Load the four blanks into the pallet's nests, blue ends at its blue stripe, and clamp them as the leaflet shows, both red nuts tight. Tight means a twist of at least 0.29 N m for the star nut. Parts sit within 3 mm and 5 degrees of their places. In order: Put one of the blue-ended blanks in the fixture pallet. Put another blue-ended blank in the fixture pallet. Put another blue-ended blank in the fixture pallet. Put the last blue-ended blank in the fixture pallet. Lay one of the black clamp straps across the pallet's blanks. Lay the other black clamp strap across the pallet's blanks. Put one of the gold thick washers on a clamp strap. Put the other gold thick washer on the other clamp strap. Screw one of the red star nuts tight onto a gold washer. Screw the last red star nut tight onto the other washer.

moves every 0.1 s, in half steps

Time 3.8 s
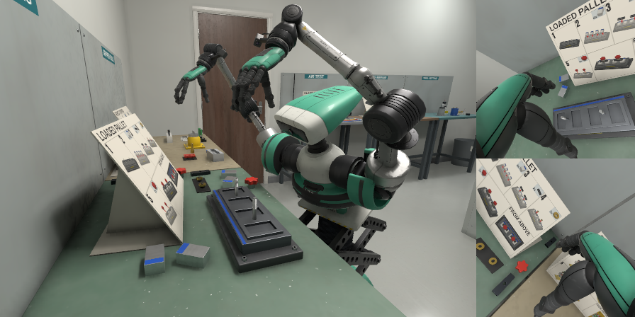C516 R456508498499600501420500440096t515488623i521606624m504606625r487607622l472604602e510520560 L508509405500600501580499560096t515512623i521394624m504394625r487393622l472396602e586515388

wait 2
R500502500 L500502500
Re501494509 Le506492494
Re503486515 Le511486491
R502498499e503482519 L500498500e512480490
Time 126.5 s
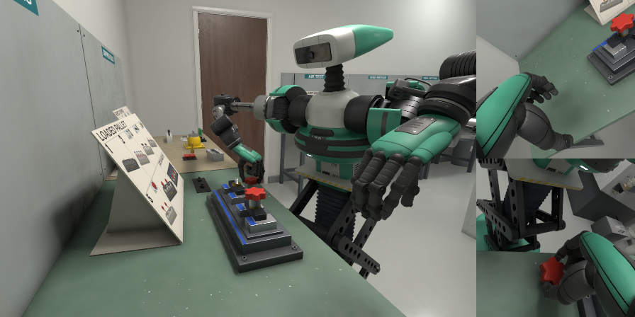C516 R510577456499600500597501475022t515521624i515572626m506544574r490540566l479539560e482516540 L554543335500600501596500528072t515497625i521410625m504409626r487409622l472408608e656523357

Rt500505499i500494499r500500499l500500499
Rt501512498i501487497m500500497r500500497l501500498
R502496499t501513497i502486496l501500497
R498470494t501510498i502490497m500500497r500500497
R496442483t501513497i502487497m500500497r500500497l501500497
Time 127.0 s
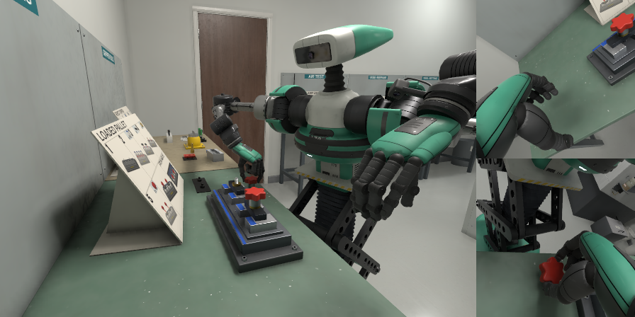C516 R510575455499600500597501475020t515522624i516570625m506544571r490540563l479539557e482516540 L554543335500600501596500528072t515497625i521410625m504409626r487409622l472408608e656523357

R487424454506498498500m500500497r500500497e477466450
R479418423512498497500t501515497i501486497m500500497r500500497l500500498e465454406
R471424397520498494500t501517496i501483496m500500497r500500497l500500498e463454366
R470434384524498494500t501520495i502480495m500500497l500500498e473462345
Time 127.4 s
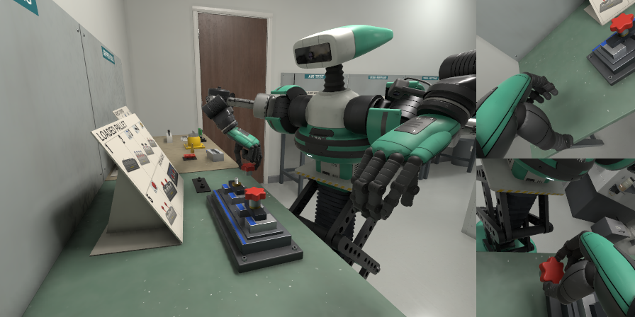C516 R506559442501600508597501476019t515523624i515570625m506544567r491540560l479539554e476508522 L554543335500600500596500528072t515497625i521410625m504409626r487409622l472408608e656523357

R468446378527498494500t502523494i503478494m500500497r500501498l500501498e490468337
R468454378523498495500t502525493i504475492m500500497e507478338
R469466386515498497500t503528491i504473490r499501498l500501499e520486358
R473478403m500501498r499501499l500501499e525496384
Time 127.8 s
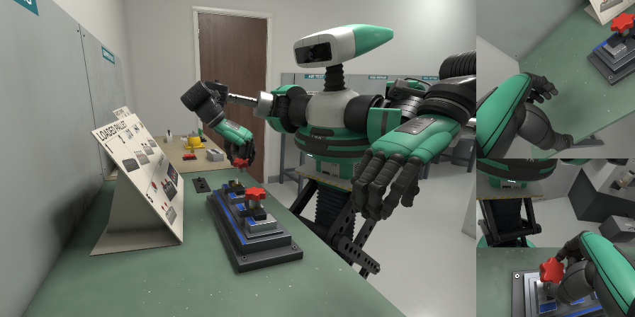C516 R500549418505597524598500478019t515523624i514569625m506544564r490541558l479540552e477503490 L554543335500600500596500528072t515497625i521410625m504409626r487409622l472408608e656523357

R480492429503500501500i505473491r499501499e524500423
R487502454r500501499l500501499
R491508479
Rt503526492i503474491r500502499l500501499
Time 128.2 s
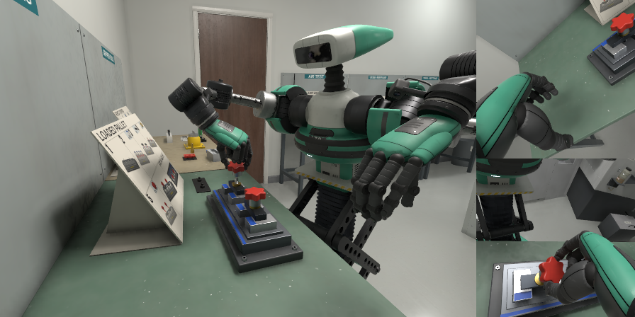C516 R497548407506596526598500478019t515524624i517570625m506545563r490541556l478541551e481504477 L554543335500600500596500528072t515497625i521410625m504409626r487409622l472408608e656523357

R498500501
R498498501498500501500
Rt503524493i503475492
R500504500498502501500
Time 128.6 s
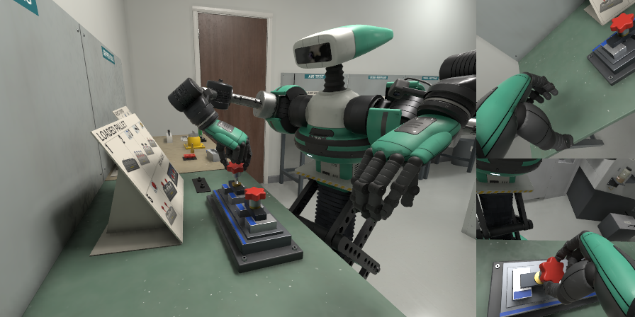C516 R497548407505597525598500478019t515524624i515570625m506545563r490543556l478542551e481504478 L554543335500600501596500528072t515497625i521410625m504409626r487409622l472408608e656523357

R500508500t503523494i504477493
R498510501498502501500t502522494
R498508501i504478493
R499506503
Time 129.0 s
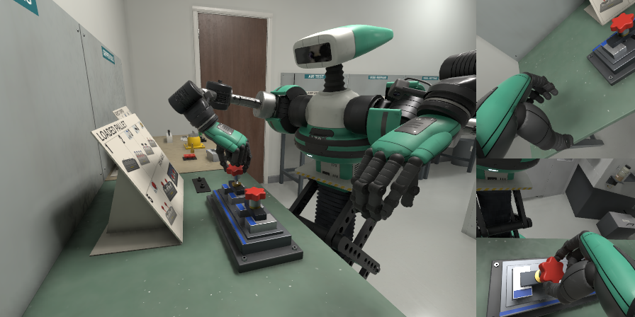C516 R496550406505597524597501477019t515523624i516570625m506545563r490543556l478542551e480504478 L554543335500600501596500528072t515497625i521410625m504409626r487409622l472408608e656523357

R501504504t502524493i502476492
R502502506t503526492i503475491
hold
R502500506496500501500i504475492
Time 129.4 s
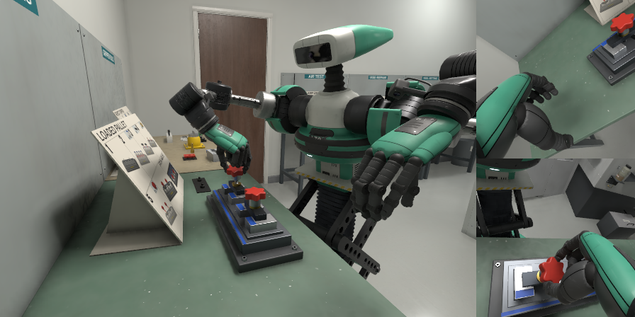C516 R497551407505597524597501477019t515523624i516569625m506545563r490543556l478542551e480505479 L554543335500600501596500528072t515497625i521410625m504409626r487409622l472408608e656523357

R501500509483500504500i503474491
R502498513471500507500t503527492
R503498515465500508500
R503500512468500506500
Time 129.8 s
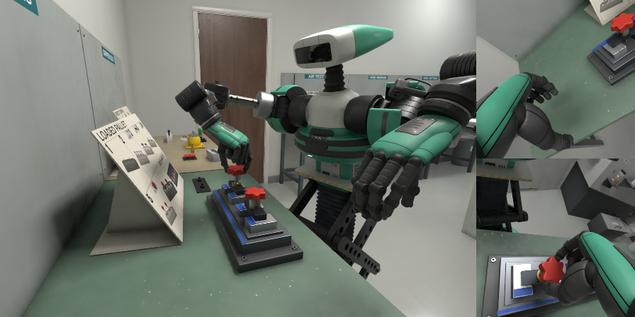C516 R497551409501600507597501477019t515523624i516569625m506545563r490543556l478542551e477505490 L554543335500600501596500528072t515497625i521410625m504409626r487409622l472408608e656523357

R502504506481500503500e493500533
R501508502494502502500
R500508500500508500500t503526492i503475492
R500506500502516499500
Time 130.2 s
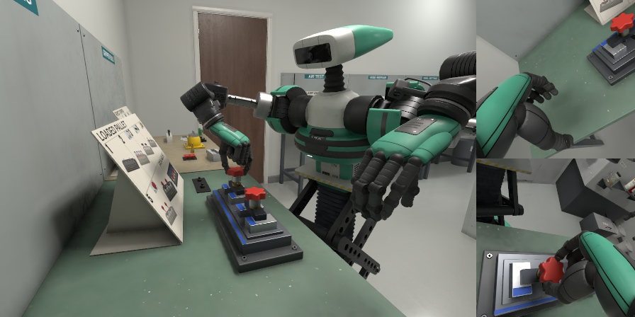C516 R497553409499600499597501475019t515523624i516569625m506545563r490543556l478542551e476505495 L554543335500600501596500528072t515497625i521410625m504409626r487409622l472408608e656523357

R498502501500520500500
R498500501500520500500
R500500500500520500500t504524493i502475492
R500500500500520500500
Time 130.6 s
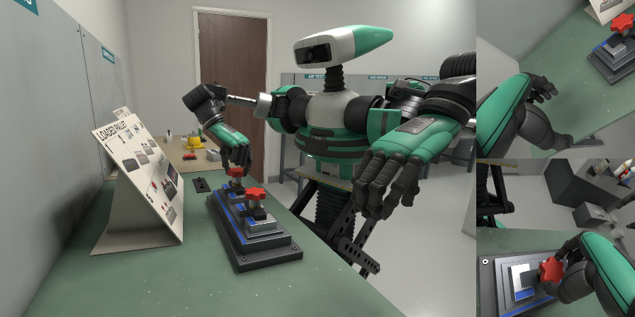C516 R497553409499600499592501461019t514524624i516570625m506545563r490543556l478542551e475505498 L555543335500600501596500528072t515497625i521410625m504409626r487409622l472408608e656523357

R500500500499520498500
R498500501499520498500i503476492e500492519
R498500501500520500500
R498500501500520500500t503523494i503477493
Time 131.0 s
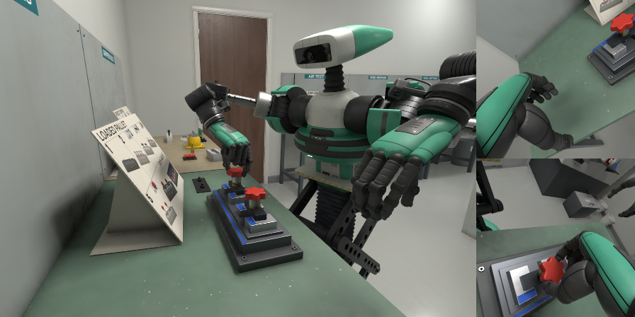C516 R497553409499600499586500448019t515524624i515570625m506545563r490543556l478542551e475504502 L555543335500600501596500528072t515497625i521410625m504409626r487409622l472408608e656523357

R498496501500522500500
R498492501500520500500
R500492500498512501500t503522494
Rt502521494i503478493
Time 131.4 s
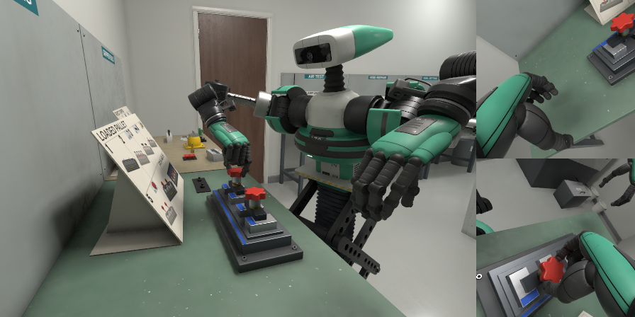C516 R497553409499600499579501438019t515524624i515570625m506545563r490543556l478542551e475503505 L554543335500600501596500528072t515497625i521410625m504409626r487409622l472408608e656523357

Rt502520494i503479494
Rt502519494
R498492501t501513497i502486497
R495494503501502497500t500503500i500497500
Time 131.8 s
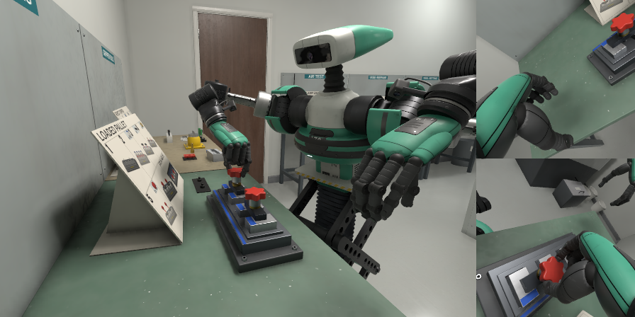C516 R497553409499600499578500438019t516524624i514571626m506545563r490543556l478542551e475503505 L554543335500600501596500528072t515497625i521410625m504409626r487409622l472408608e656523357

R492494505t500499500i500501500
R490494507t500498500
R487496506t500497500i500500499
R481500503t500496500i500499499
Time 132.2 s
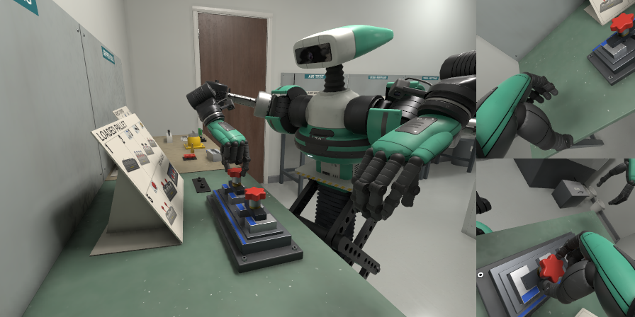C516 R495552410500600499578500437025t516522624i514579626m506545563r490543556l478542551e475503506 L555543335500600501596500528072t515497625i521410625m504409626r487409622l472408608e656523357

R473500499t500493500i500501499m500499503r500499502l500499501
R466500496t500493500i501500499m500499507r500497503l501498505
R465500497500498500500m500498507r500499505l500499504e501496490
R464502504i501495500m500499507r500499503l501498504e501498497
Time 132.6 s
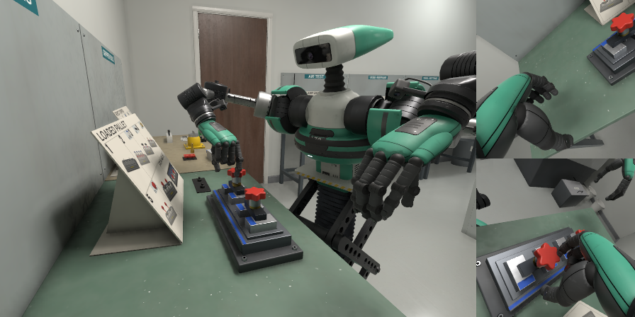C516 R489552409500600499578499438034t515515624i515585625m506543569r490541560l478540555e475504505 L555543335500600501596500528072t515497625i521410625m504409626r487409622l472408608e656523357

R468500514i501493500m500500505r500500502l500499504
R474502522501498502500i501492500r500501504l501499504
R482502531i501492500m500501502r500500504
R492502536502496499500i502492500r500500503
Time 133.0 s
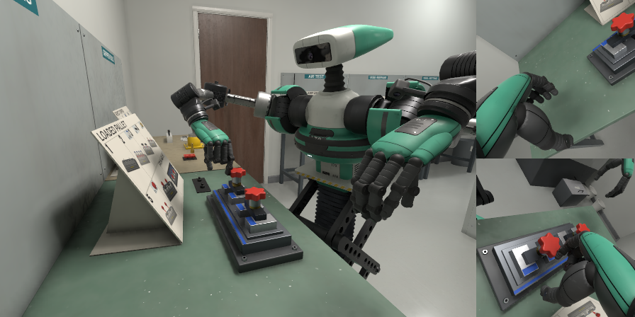C516 R484552413499600499579500438032t516514624i514580625m506544574r490541564l479539559e475504507 L554543335500600501596500528072t515497625i521410625m504409626r487409622l472408608e656523357

R502502537502496499500i502494500l500500501
R514502532r500499501
R522502526500496500500
R529502519500494500500i501501500r500499501
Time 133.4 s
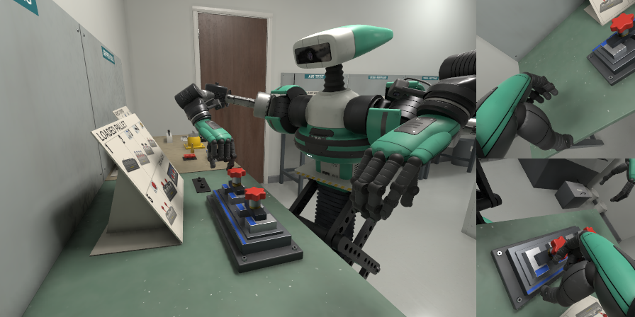C516 R487552419500600499580499440029t516514624i516573625m506544574r490540565l478539559e475505513 L554543335500600501596500528072t515497625i521410625m504409626r487409622l472408608e656523357

R533502510i500504500r500500501
R532500498502496499500i500506501
R531500489502494499500i500508501e500490486
R526500478i499510501
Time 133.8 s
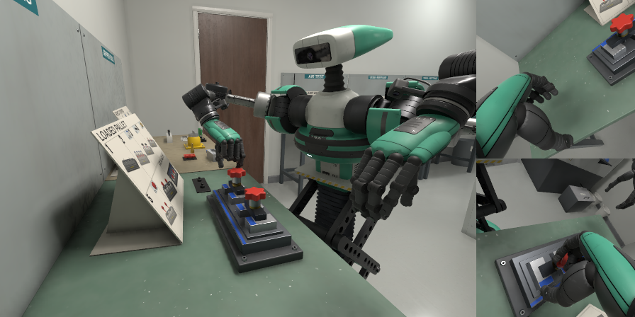C516 R493552419500600500582500443029t516514624i517574625m506544574r490540566l478539560e475505513 L554543335500600500596500528072t515497625i521410625m504409626r487409622l472408608e656523357

R520500468501496502500i499510500
R509500463498496501500i498510500
R497500459498496501500i498509500
R484500460500496500500i497504500
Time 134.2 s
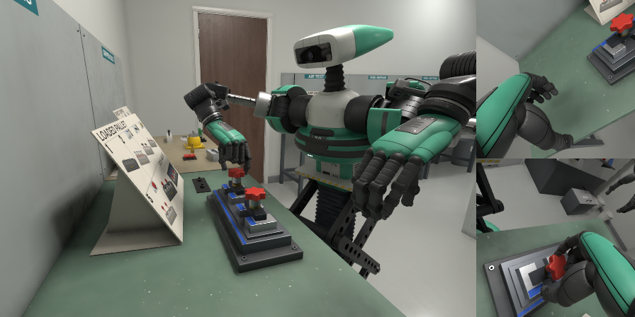C516 R495552413500600500584500446035t516514624i517585626m506544574r490540566l478539560e475504507 L555543335500600500596500528072t515497625i521410625m504409626r487409622l472408608e656523357

R475500466500496500500i497501500
R470500476498496501500i497498500
R467500486498496501500i498496500
R465500497500496500500i499494500e501498487
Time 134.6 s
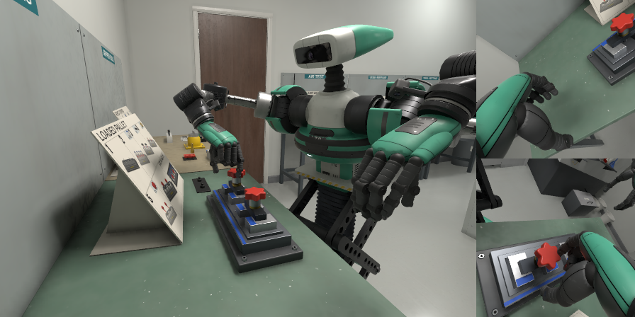C516 R489552408500600499586500449036t516514624i514587625m506544574r490540566l478539560e475505500 L555543335500600500596500528072t515497625i521410625m504409626r487409622l472408608e656523357

R468500506500494500500i500493500
R472500516501494502500t499500500i500491500
R478502524500494500500i501491500
R487500532500494500500i502490500
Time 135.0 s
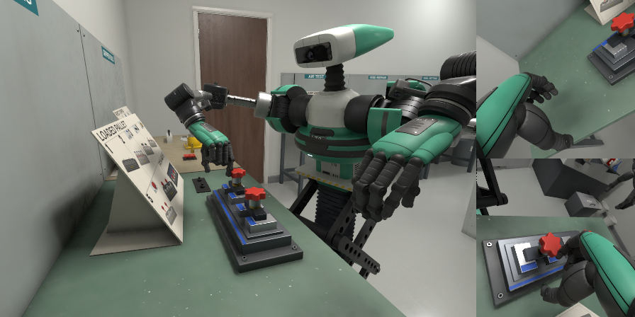C516 R484553411500600499588499453033t515514624i513581625m506544574r490540566l478539560e475506501 L554543335500600501596500528072t515497625i521410625m504409626r487409622l472408608e656523357

R499500534500492500500i502492499
R510500534501492502500i502495499
R519500528500494500500i502497500
R526500521500494500500i502501500
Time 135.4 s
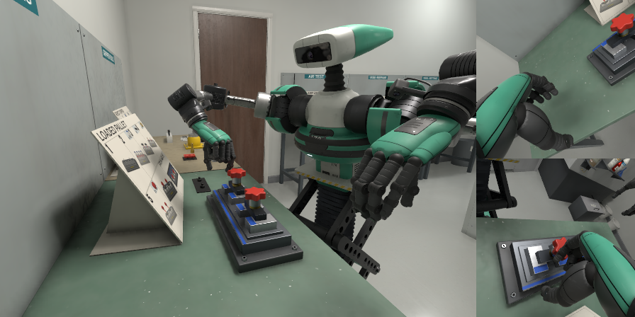C516 R485553418500600499590500457029t515514624i515573624m506544574r490540566l478539560e475506506 L554543335500600501596500528072t515497625i521410625m504409626r487409622l472408608e656523357

R529500512500492500500i501503501
R533500500500492500500i501506501e501494497
R533500488500492500500i500508501e501490487
R529500479500492500500i499510501
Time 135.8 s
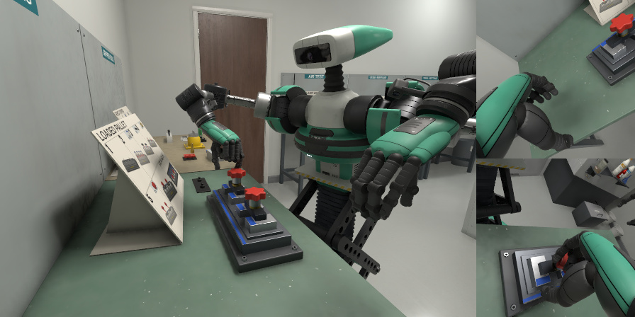C516 R492553418500600499593500462029t515514624i517573625m506544574r490540566l478539560e475505507 L554543335500600500596500528072t515497625i521410625m504409626r487409622l472408608e656523357

R521500470500494500500i498511501
R512500464500494500500i498510500
R502500458500494500500
R492502458500494500500
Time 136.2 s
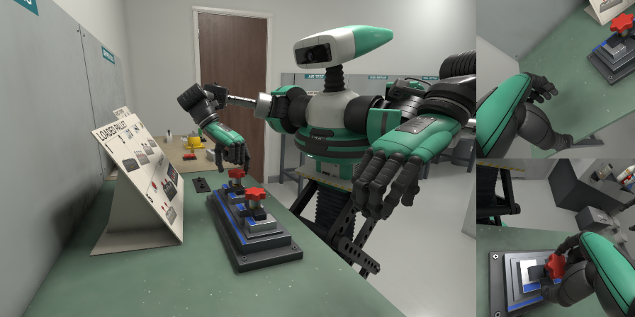C516 R494553411500600500595500468035t515514624i517585625m506544574r490540566l478539560e475506499 L555543335500600500596500528072t515497625i521410625m504409626r487409622l472408608e656523357

R484500465500496500500i497499500
R487500480i497497500
Ri497495500
Ri499494500
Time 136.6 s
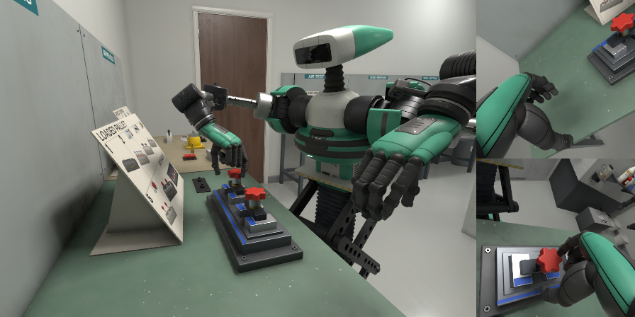C516 R492553408500600500595500469035t515514624i514585625m506544574r490540566l478539560e475506494 L555543335500600500596500528072t515497625i521410625m504409626r487409622l472408608e656523357

Ri499493500
R497500499i500493500
R487500494500498500500i501492500
R473500489500494500500
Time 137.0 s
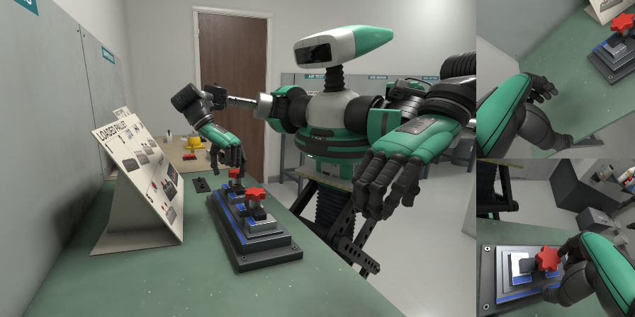C516 R491553407500600500595500470035t515514624i513584625m506544574r490540566l478539560e476506493 L555543335500600501596500528072t515497625i521410625m504409626r487409622l472408608e656523357

R467500493500492500500i502491500e505496482
R465500501500494500500e503496491
R468500514499494503500i502491499
R474502522501492502500i502491499
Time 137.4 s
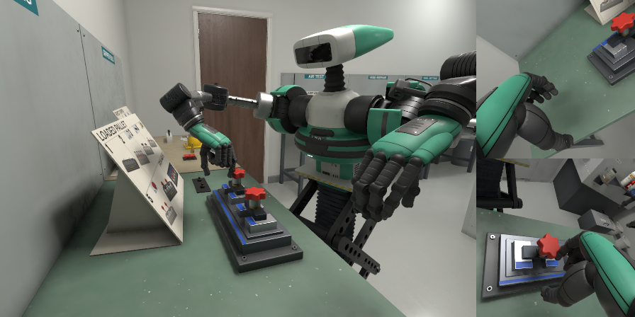C516 R484553407500600499597500474032t515514624i514578625m506544574r490540566l478539560e476506491 L554543335500600501596500528072t515497625i521410625m504409626r487409622l472408608e656523357

R484500530500492500500
R493500533500492500500i501498500
R505500533500492500500i501502501
R514500529500492500500i501504501
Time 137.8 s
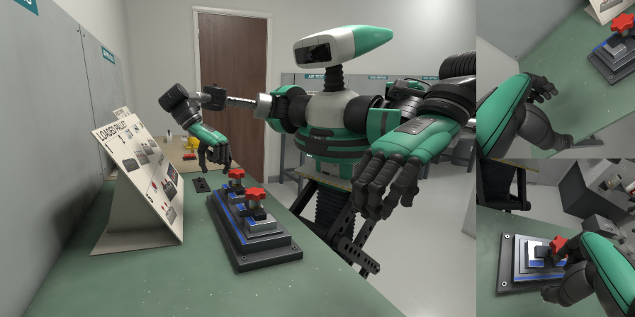C516 R483553414500600499598500479029t515514624i515572625m506544574r490540566l478539560e475507495 L554543335500600501596500528072t515497625i521410625m504409626r487409622l472408608e656523357

R522500524500492500500i501506501
R528500518i501507501
R533500507500494500500i500509501
R533500495500494500500i499510500e502492492
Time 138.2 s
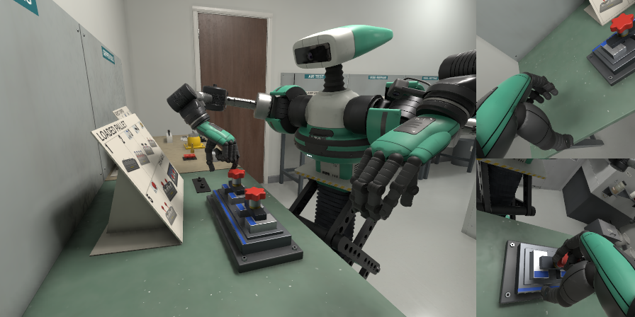C516 R488553417500600499599500484030t515514624i517575626m506544574r490540566l478539560e475507499 L554543335500600500596500528072t515497625i521410625m504409626r487409622l472408608e656523357

R531500482500494500500i499510500
R527500473500494500500i498509500
R520500465500494500500i498508500
R508500461500496500500
